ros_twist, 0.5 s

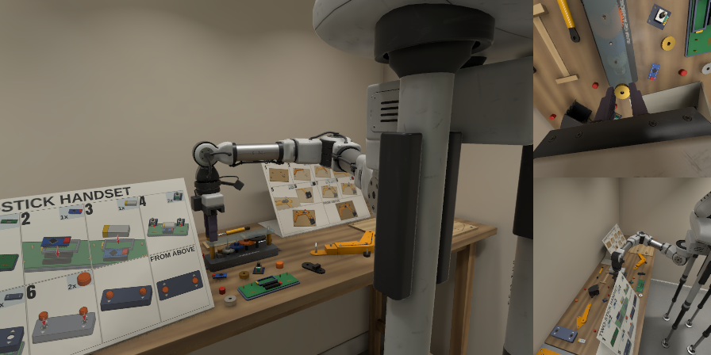R 677 214 92, 0 -1 -100, -100 -1 0, 25. Base. Camera -88 438 379, 87 -46 -17, -47 -88 -3

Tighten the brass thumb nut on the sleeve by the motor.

twist: {linear: {x: 0.001, y: -0.001, z: 0.000}, angular: {x: 0.00, y: 0.00, z: 0.22}}
gripper: {position: 0.040}
cmd_vel: {linear: {x: 0.000, y: 0.000}, angular: {z: 0.000}}
